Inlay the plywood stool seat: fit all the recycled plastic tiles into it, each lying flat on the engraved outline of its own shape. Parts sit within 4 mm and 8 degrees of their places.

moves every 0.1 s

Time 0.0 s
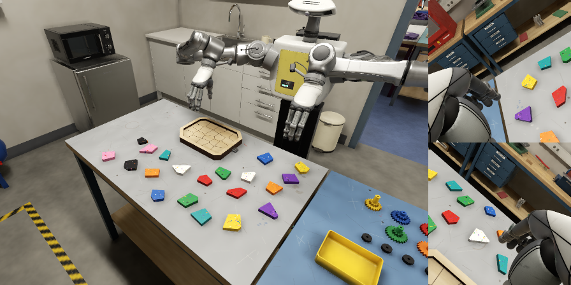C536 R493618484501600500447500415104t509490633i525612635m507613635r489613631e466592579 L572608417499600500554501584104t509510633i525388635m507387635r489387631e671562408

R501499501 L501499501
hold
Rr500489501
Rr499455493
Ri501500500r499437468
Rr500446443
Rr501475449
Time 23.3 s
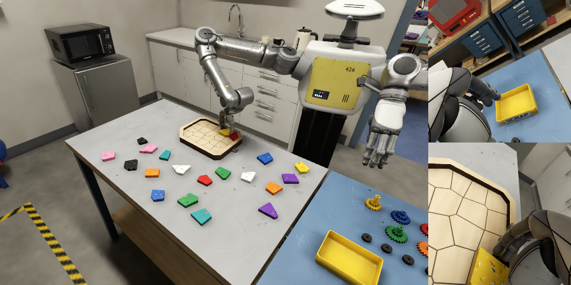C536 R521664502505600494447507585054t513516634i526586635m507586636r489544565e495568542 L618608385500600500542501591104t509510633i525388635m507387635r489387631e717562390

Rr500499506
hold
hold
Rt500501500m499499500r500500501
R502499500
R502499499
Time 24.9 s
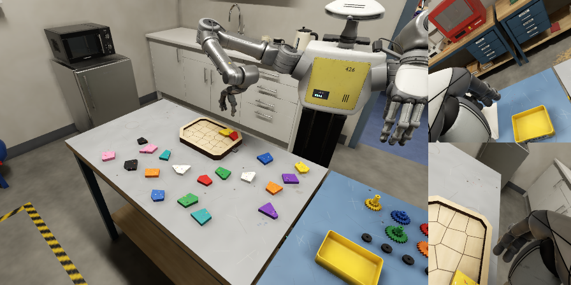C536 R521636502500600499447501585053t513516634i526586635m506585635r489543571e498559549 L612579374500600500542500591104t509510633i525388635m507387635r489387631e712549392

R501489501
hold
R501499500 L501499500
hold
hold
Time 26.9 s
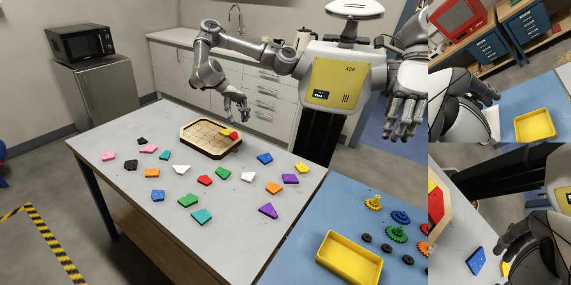C536 R527628463515581443586517547053t513516634i526586635m506585635r489543571e500562559 L612578374500600500542501591104t509510633i525388635m507387635r489387631e711548393

R434470449494564477500e505499514
R414468457494567476500e506497514
R395468465493570476500e505497512 L502500501
R386469473492570477500e503499507
R395475477490563481500e498506500
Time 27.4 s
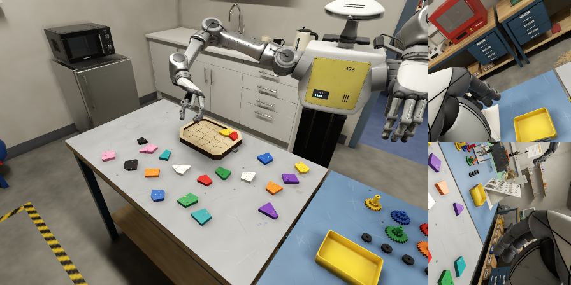C536 R475613443475578443573476436053t513516634i526586635m506585635r489543571e502562564 L612578374500600499542501591104t509510633i525388635m507387635r489387631e711548393

R415482475488554486500
R432488475488547488500
R441490479489544489500
R445494486489543488500
R450499495489542487500
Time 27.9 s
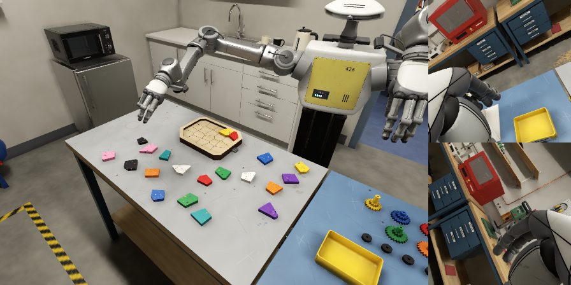C536 R439609434454579459496452413053t513516634i526586635m506585635r489543571e498569558 L612578374500600500542501591104t509510633i525388635m507387635r489387631e711548393

R454505503490541487500
R463508507491540487500
R474509506492537489500
R487505501492533491500e492530475
R498501496492529494500e493532472
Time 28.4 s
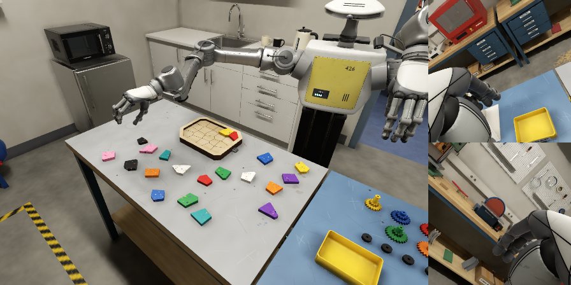C536 R424614437452585477435448444053t513516634i526586635m506585635r489543571e494582549 L612578374500600499542501591104t509510633i525388635m507387635r489387631e711548393

R504498495492528495500e495529468
R504498500492528495500e497528469
R500500511493529492500e498522472
R495510525494530487500e499519477
R493517535494532484500e501518484
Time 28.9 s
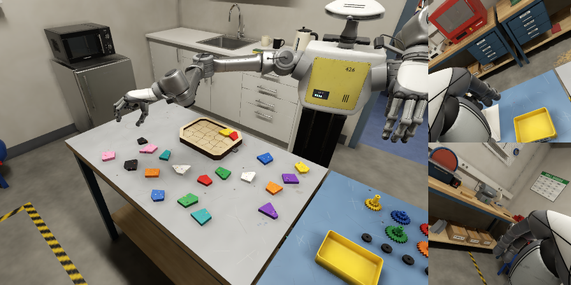C536 R423617443459590489410458492053t513516634i526586635m506585635r489543571e492594537 L612578374500600500542501591104t509510633i525388635m507387635r489387631e711548393

R493522543495532483500e500516486
R497525544497530482500e501514491
R501524542499528482500e501511491
R505521537500525484500e501510491
R508517531500520486500e501510493
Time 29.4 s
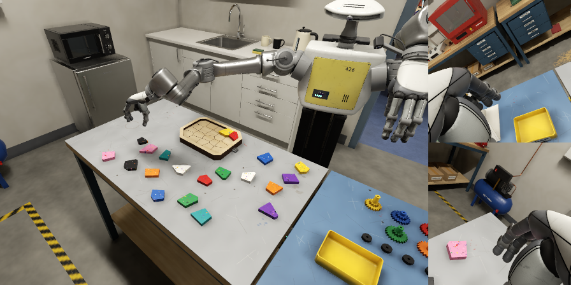C536 R423630465485599498409487540053t513516634i526586635m506585635r489543571e493600535 L612578374500600500542501591104t509510633i525388635m507387635r489387631e711548393

R509514526501516488500e501508494
R508511521501513491500
R507507514501509493500
R505503508501505496500
R503500503501503498500
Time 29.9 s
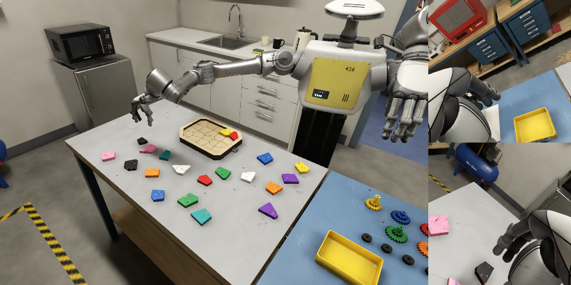C536 R427635473498600500417498555053t513516634i526586635m506585635r489543571e493602535 L612578374500600500542501591104t509510633i525388635m507387635r489387631e711548393

R502499501
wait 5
R502498501
hold
hold
R502518501t500499500i500501500m500501500
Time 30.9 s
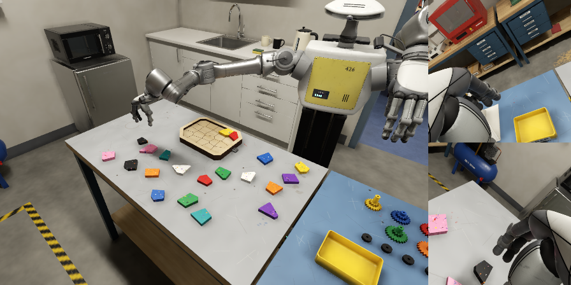C536 R427635473498600500417498556053t513516634i526586635m506585635r489543571e493602534 L612578374500600500542501591104t509510633i525388635m507387635r489387631e711548393

R503537502t499496500i500504500m500504500
R502548503
R501547502
R502546501e504519498
R503542500
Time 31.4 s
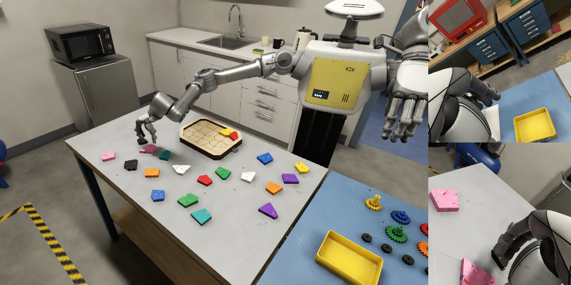C536 R427660473499600501417498556060t512513634i526589635m506589635r489543571e495612535 L612578374500600500542501591104t509510633i525388635m507387635r489387631e711548393

R502526500
hold
hold
hold
hold
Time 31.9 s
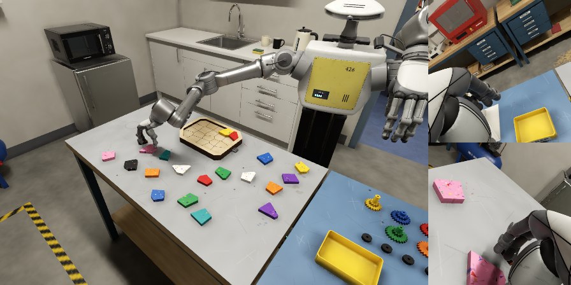C536 R427665473498600501417498556060t512513634i526589635m506589635r489543571e496615535 L612578374500600500542501591104t509510633i525388635m507387635r489387631e711548393

R501506500
R501513499
R501514499
R501508500
R501503501
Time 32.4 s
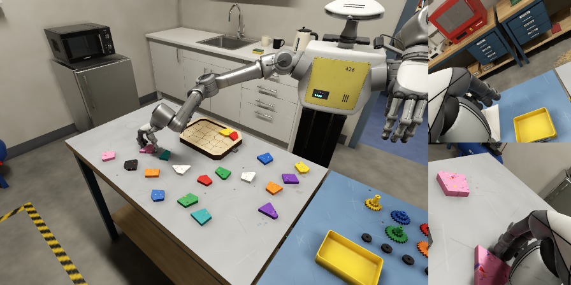C536 R427671473498600501417498556060t512513634i526589635m506589635r489543571e497618534 L612578374500600500542501591104t509510633i525388635m507387635r489387631e711548393

hold
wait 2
Rt500503500i500498500m500499500
Rt501506500i500495500m500495500
Ri500495500
Rt501504500i500495500m500495500
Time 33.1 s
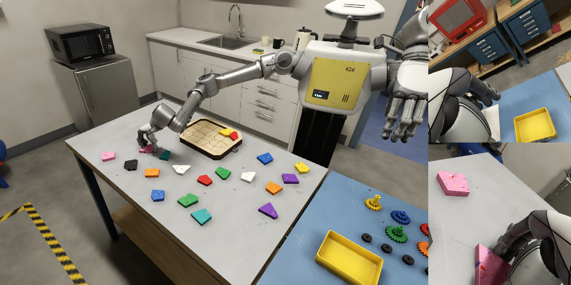C536 R427671473498600500417498556051t513517634i526585635m506585635r489543571e497618534 L612578374500600500542501591104t509510633i525388635m507387635r489387631e711548393

Rt501504500i500495500m500495500
Rt500499500i500495500m501500500
Rt500505499i499499500m500499500
Rt501511498i499497499m500497499r500501497
Rt501517497i499495499m500494498r500500497
Rt501514498r500500497
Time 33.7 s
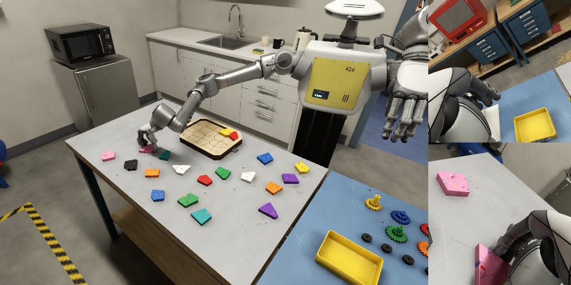C536 R427671473498600500417498556048t513519634i525584635m507584635r489544569e497618534 L612578374500600500542501591104t509510633i525388635m507387635r489387631e711548393

R502497500t501514498i499492499m500492498r500500497
R501490500t501514498r500500497
R502481500500498500500t500514498r500500497
R508471500500492500500t500514498m500493499r500501497
R517467500500483499500t500514498i500492499r500501497
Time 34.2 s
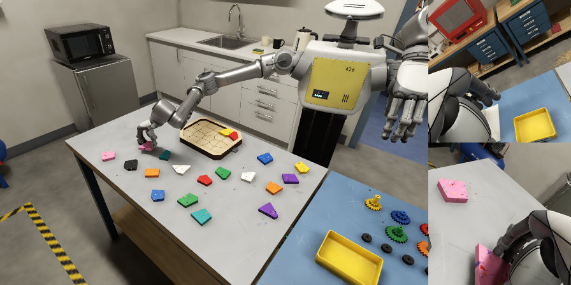C536 R427666472498600500416498554048t513519634i525583635m507583635r489544565e496615537 L612578374500600500542500591104t509510633i525388635m507387635r489387631e711548393

R528473501499471499500t500514498r500501497
R537483501499461498500t500514498r500501498e501471550
R542491501499456497500t500514498r500501498e505467553
R543495499498455497500t500515498r500502499e507463547
R544498498497454497500t500515498e509463541
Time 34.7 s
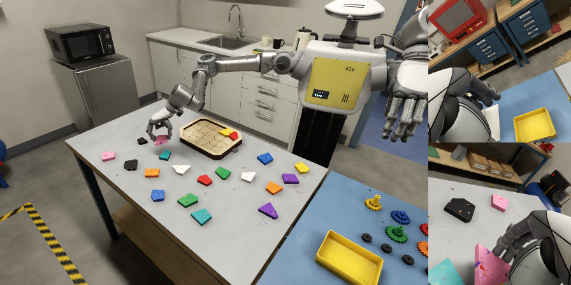C536 R446656472501600499401501487048t513519634i526583635m507583635r489546561e497599562 L612578374500600500542501591104t509510633i525388635m507387635r489387631e711548393

R543498497497454497500t500515498e510460534
R543498498497454498500t500515497
R542498500496454498500t500515497
R542498500496454498500t500515497
R541498500496456498500t500514498
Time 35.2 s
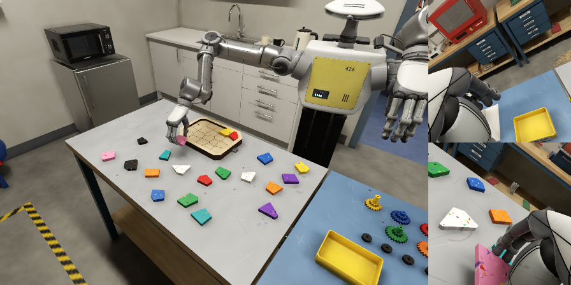C536 R467656470505600498443501418048t513519634i526583635m507583635r489547560e502575573 L612578374500600500542500591104t509510633i525388635m507387635r489387631e711548393

R537498499496461498500t500514498
R530499500496468499500t500514498
R528499500496470499500t500515498i499493499
R534499501496465499500t500515498e496546519
R541498500495458499500t500515498
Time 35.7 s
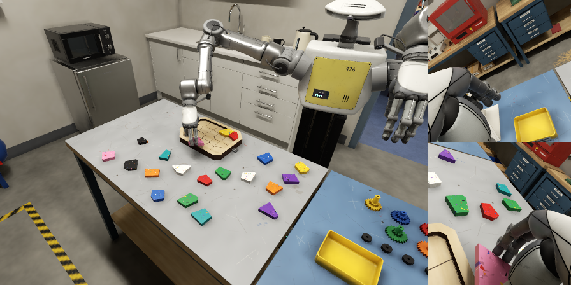C536 R484657468508600495504495400048t513519634i526583635m507583635r489547560e503568571 L613578373500600500542500591104t509510633i525388635m507387635r489387631e711548393

R542498502494456499500t500514497
R542498499494456499500t500514497
R537500497495461500500t500515497
R531502497496468500500t500514498
R521505499498478500500t500514498
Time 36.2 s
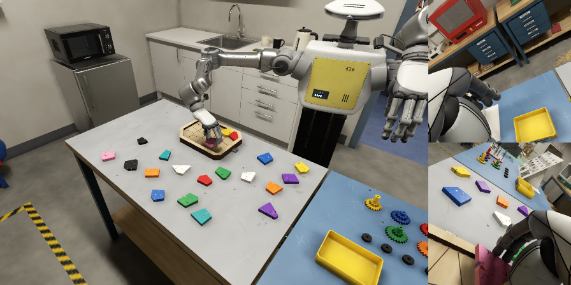C536 R503657468511599493568487428048t513519634i526583635m507583635r489547560e501597571 L612578373500600500542501591104t509510633i525388635m507387635r489387631e711548393

R513508501499488499500t500514498
R507506501499495499500t500515498
Rt500515498
Rt500514498
Rt500514498
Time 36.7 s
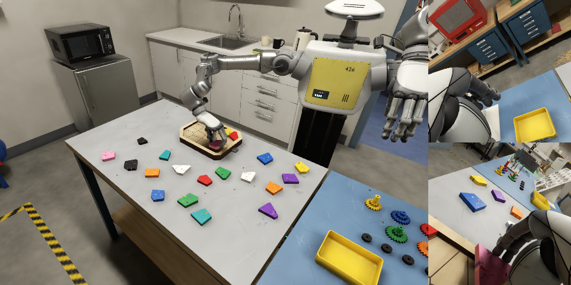C536 R507660468512599492576486436048t513519634i526583635m507583635r489547560e500602569 L612578374500600500542501591104t509510633i525388635m507387635r489387631e711548393

Rt500514498
Rt500514498
Rt500515498
R500499501t500515498
Rt500515498e499499498
R501499501t500514497
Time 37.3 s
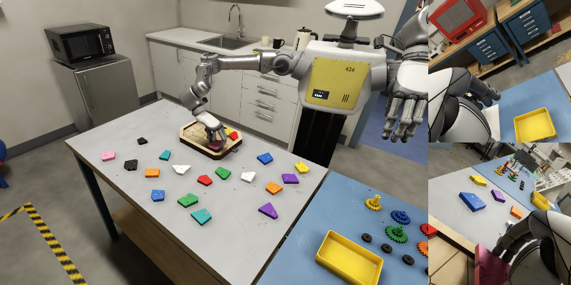C536 R506660468512599492576486436048t513519634i526583635m507583635r489547560e500601569 L612578374500600500542501591104t509510633i525388635m507387635r489387631e711548393

Rt500514497
Rt500514497
R501500501t500514498
R500503502499500500500t500514498
R500507503t500514498
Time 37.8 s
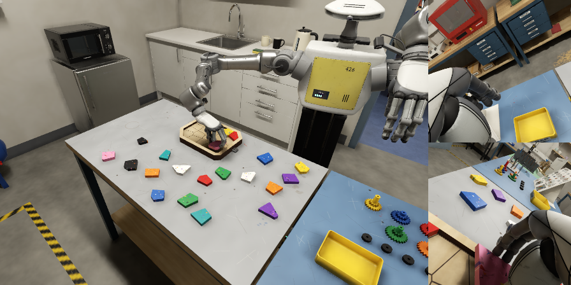C536 R506661468512599492576485436048t513519634i526583635m507583635r489547560e500601570 L612578374500600500542501591104t509510633i525388635m507387635r489387631e711548393

R501511502t500514498
R502511501t500514498
R502507500t500514498
R502502499t500514498
R502499497t500514498m499493498
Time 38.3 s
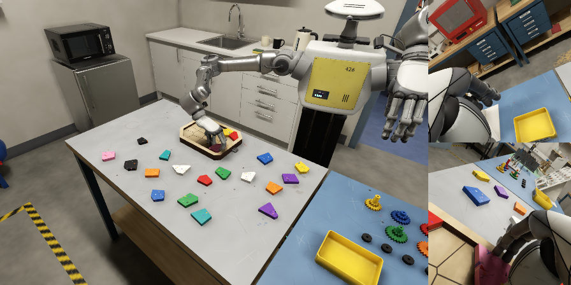C536 R506665468513599492576485436048t513519634i526583635m507583635r489547560e501605569 L612578374500600500542501591104t509510633i525388635m507387635r489387631e711548393

R502498496t500514498
Rt500515498
R502499500t500515498
Rt500515498
Rt500515498
Rt500508499i500496500m500496499
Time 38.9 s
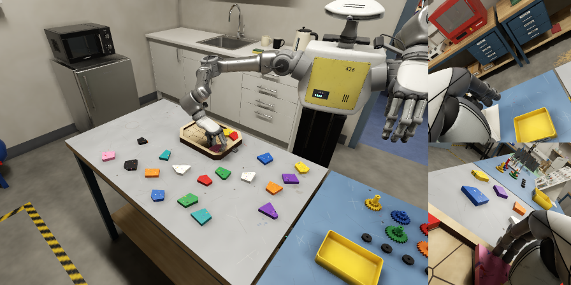C536 R507665467512599492576485436048t513519634i526583635m506582635r489547560e500605569 L612578374500600500542501591104t509510633i525388635m507387635r489387631e711548393

R501499500t500501500i500499500m500499500
Rt500499500i500501500m500501500
hold
Rt500499500i500501500m500501500
Ri500501500m500501500
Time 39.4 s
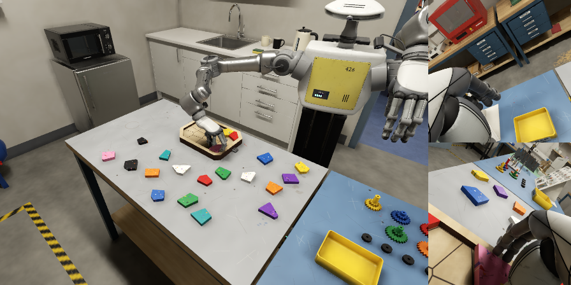C536 R507665467512599492576485436052t513516634i526584635m507584635r489547560e500605568 L612578374500600500542501591104t509510633i525388635m507387635r489387631e711548393

Rt500498500i500502500m500503500
hold
Rr500498504
Ri500501500r500497507
Rr500497507
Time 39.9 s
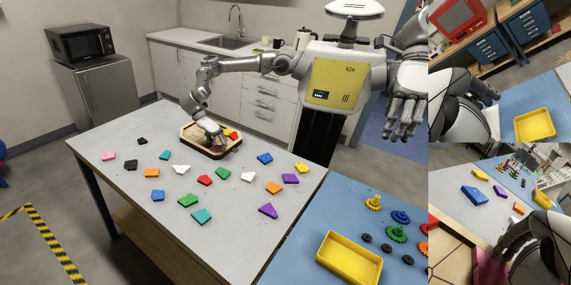C536 R507665467513599492576485436055t513515634i526586635m507587635r489545564e500605568 L612578374500600500542501591104t509510633i525388635m507387635r489387631e711548393

Rr500499506
R502493501r500500504
R502482501
R499477492500501501500
R491480473501503501500r500500501
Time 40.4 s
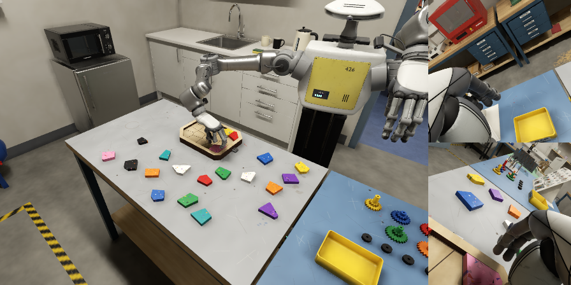C536 R506659464512599492575486435056t513515634i526586635m507587635r489544571e500603568 L613578374500600500542501591104t509510633i525388635m507387635r489387631e711548393

R485488455502505501500
R481493443502507502500
R479497437502508503500t500501500
R479498436502508503500t500506500i499497500m500498500r500500499
R480498435502508503500t500501500i500499500m500499500r500499500e499513433
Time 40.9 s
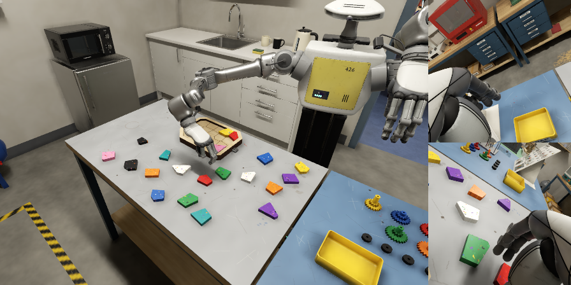C536 R495657433509600496567491426052t513517634i525585635m507586635r489544571e495613540 L612578374500600499542501591104t509510633i525388635m507387635r489387631e711548393

R479499435501508504500t500503500i500498500m500499500e502507431
R478499434501509504500t500498500i500501500r500500501
R479499435501509504500t500499500
R481501440501508504500
R484507448501506504500
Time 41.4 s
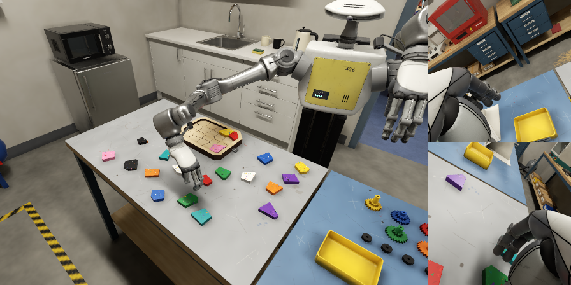C536 R484657403505600498557496418053t513517634i525586635m507586635r489543572e500614503 L612578374500600499542501591104t509510633i525388635m507387635r489387631e711548393

R489513462500505504500
R495518481
R499516496
R500509502
hold
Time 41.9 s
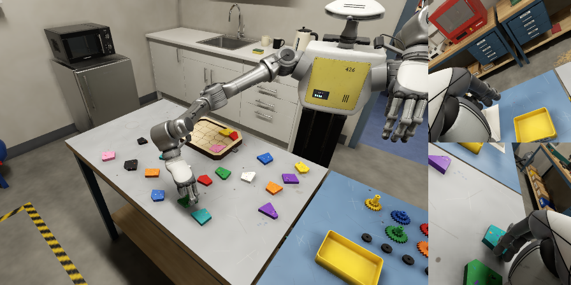C536 R480665393502600498553498415053t513517634i525586635m507586635r489543572e505615491 L612578374500600500542501591104t509510633i525388635m507387635r489387631e711548393

hold
hold
R501508501
R501515502
R501516503
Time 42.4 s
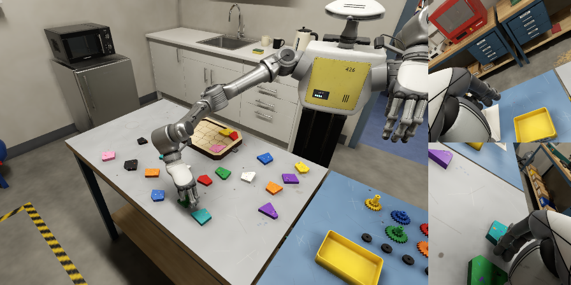C536 R480669393502600498553498415053t513517634i525586635m507586635r489543572e505616491 L613578374500600500542501591104t509510633i525388635m507387635r489387631e711548393

R501510503
R501504502
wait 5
R502498501
hold
hold
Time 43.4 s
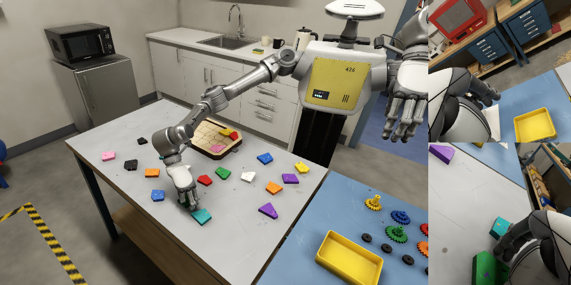C536 R480671393502600498553498415053t513517634i525586635m507586635r489543572e506618491 L612578374500600500542501591104t509510633i525388635m507387635r489387631e711548393

hold
Rt501503500i500497500m500497500
Rt501505500i500495500m500495500
hold
Rt501504500i500495500m500495500
Rt501504500i500495500m500495500
Rt500499500
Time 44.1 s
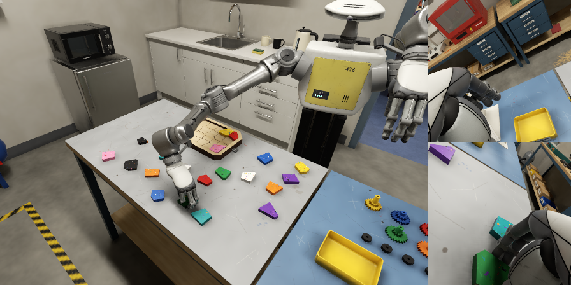C536 R480671393502600498553498415042t514521634i525579635m507580635r489543572e506618491 L612578374500600500542501591104t509510633i525388635m507387635r489387631e711548393

Rt500503500i500499500m500499500r500500499
R502499501t501510498i500498499m500498499r500500497
R502494501t501516497i499496499m500496498
R502486501t501515497i499494499m500495498r500500497
R503475506500498500500t501514498i499492499m500492498r500500497
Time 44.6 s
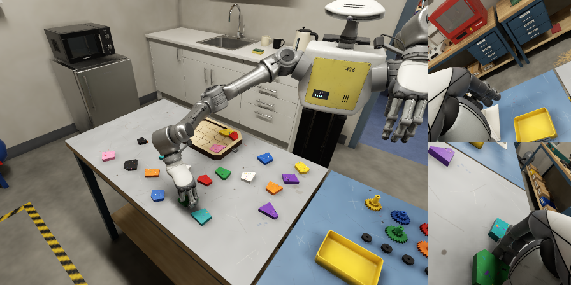C536 R480669393502600498553498415040t514523634i525580635m507579635r489544569e505617491 L612578374500600500542500591104t509510633i525388635m507387635r489387631e711548393

R506465514501494500500t501513498r500500497
R512465528501487499500t501513498r500500497e488485516
R520473544502479497500t501514497r500501497e487489526
R525485556502473496500t501514497m500494499r500501497e488495531
R528495561502470496500t501514497r500501497
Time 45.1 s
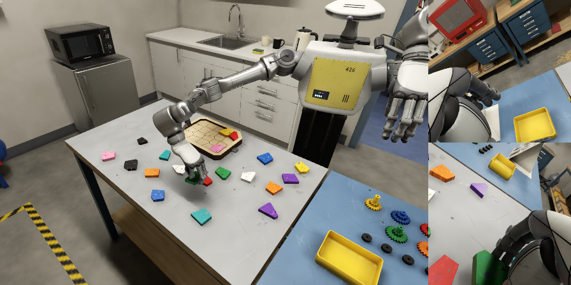C536 R488655410503600501575498434040t514523634i525579635m507579635r489544564e499612505 L613578374500600500542500591104t509510633i525388635m507387635r489387631e711548393

R529499562502469495500t501514497r500501497
R528500562502469494500t501514497
R527499562502469494500t501514498m499493498r500501498
R525499562502469494500t501514498r500501499
R525499561502469494500t501514498e497496526
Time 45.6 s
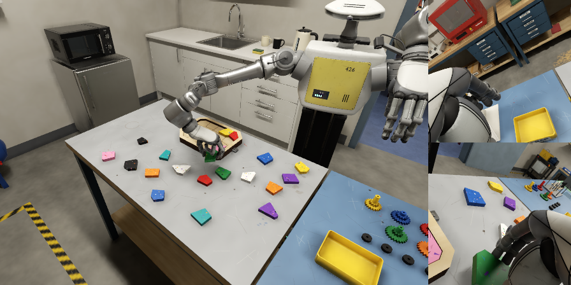C536 R502655443508600505598493483040t514523634i525579635m506579635r489546560e495612524 L612578374500600500542500591104t509510633i525388635m507387635r489387631e711548393

R527499560501469493500t501514497m500493498r500501500e495485526
R528500559501469493500t501514497e496482526
R528500559500470493500t501514497e497479526
R525501555500473493500t501514497e498480523
R520503547500477494500t501514497
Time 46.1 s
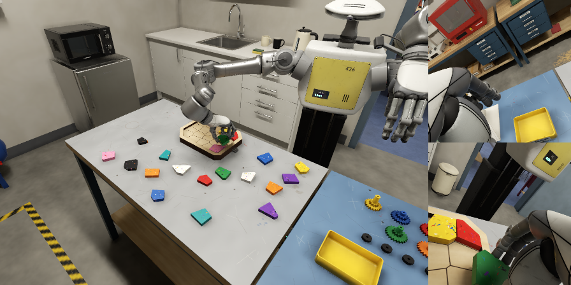C536 R516656473514599510592484535040t514523634i525579635m507579635r489547560e493602541 L612578374500600500542500591104t509510633i525388635m507387635r489387631e711548393

R515506534501483495500t500514497
R509508520501490496500t500514497
R505508510501495498500t500514497
Rt500514497
Rt500514497
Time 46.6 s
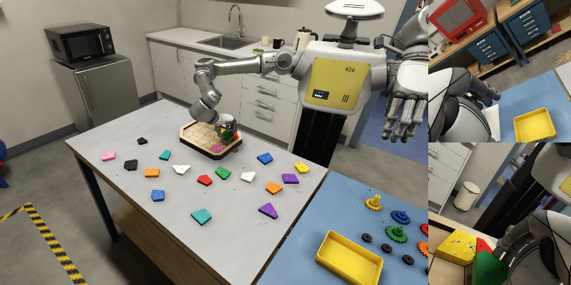C536 R520660483516598513584479551040t514523634i525579635m507579635r489547560e494602545 L612578374500600500542500591104t509510633i525388635m507387635r489387631e711548393

Rt500514497
Rt500514497
R501501500t500514497
R501504500500499500500t500514497e499499495
R501507500t500514497e499498494
R501511501t500514497e500501494
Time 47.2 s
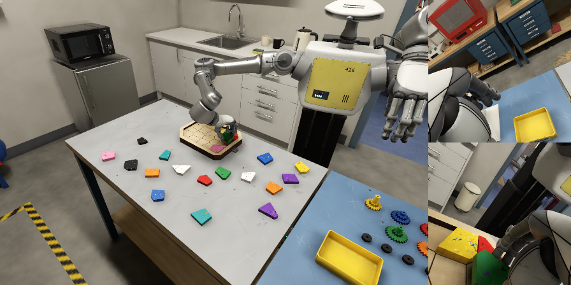C536 R520662483517598514583479551040t514523634i525579635m507579635r489547560e494601544 L612578374500600500542501591104t509510633i525388635m507387635r489387631e711548393

R501510501500500500500t500514497e500503496
R501507501t500514497
R503502501t500514497
R506499503t500514497
R506498503t500514497
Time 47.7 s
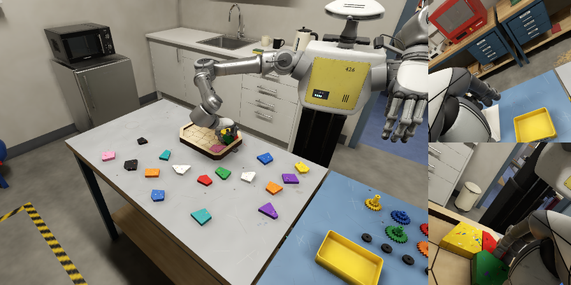C536 R521665484517598514583478551040t514523634i525579635m507579635r489547560e494602544 L612578374500600500542501591104t509510633i525388635m507387635r489387631e711548393

R504498502t500514497
R502499501t500514498
Rt500514498
Rt500514497
Rt500514497i500493499
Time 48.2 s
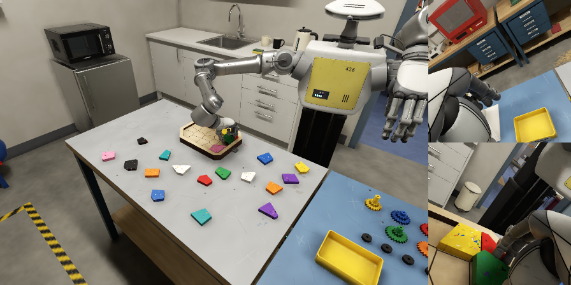C536 R521665484517598514583478551040t514522634i525579635m507579635r489547560e494602544 L612578374500600500542501591104t509510633i525388635m507387635r489387631e711548393

Rt500511498i500495499m500495499
Rt500504500i500498500m500498500
R501499500t500499500i499500500m500501500
Ri499501500
Rt500499500i500501500m500501500
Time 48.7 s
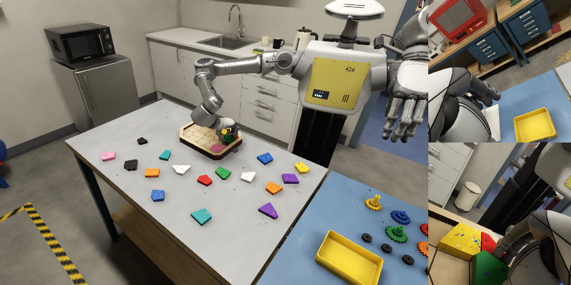C536 R521665484517598514583478551043t514521634i525580636m507580635r489547560e494602544 L612578374500600500542501591104t509510633i525388635m507387635r489387631e711548393

Ri500501500m500501500
Rt500498500i500503500m500502500
Ri500502500r500499502
Rr500498506
Rr500497507
